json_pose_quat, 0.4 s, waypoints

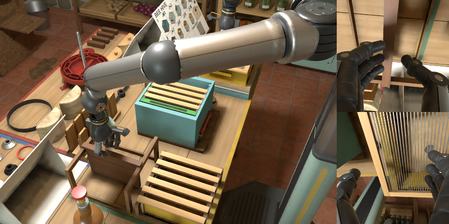R 396 -344 244, 2 18 -98, -9 -98 -18, 110, tips 0 -65 145, 23 63 147, 0 63 147, -23 63 147. L 612 368 198, 0 -6 -100, 0 100 -6, 27, tips 0 23 145, 23 -21 147, 0 -21 146, -23 -22 147. Base. Camera 135 979 1084, 27 -67 -69, -93 -37 -1
{"right": {"position": [0.396, -0.344, 0.244], "rotation": [0.091, -0.995, 0.046, -0.005], "gripper": 0.110, "thumb": [0.000, -0.065, 0.145], "index": [0.023, 0.063, 0.147], "middle": [0.000, 0.063, 0.147], "ring": [-0.023, 0.063, 0.147]}, "left": {"position": [0.612, 0.368, 0.198], "rotation": [0.001, 0.002, 1.000, -0.028], "gripper": 0.027, "thumb": [0.000, 0.023, 0.145], "index": [0.023, -0.021, 0.147], "middle": [0.000, -0.021, 0.146], "ring": [-0.023, -0.022, 0.147]}, "base": [0.000, 0.000, 0.000]}

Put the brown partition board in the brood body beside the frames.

{"left": {"position": [0.612, 0.357, 0.163], "rotation": [0.001, 0.006, 1.000, -0.028], "thumb": [0.000, 0.022, 0.145], "index": [0.023, -0.020, 0.146], "ring": [-0.023, -0.021, 0.147]}}
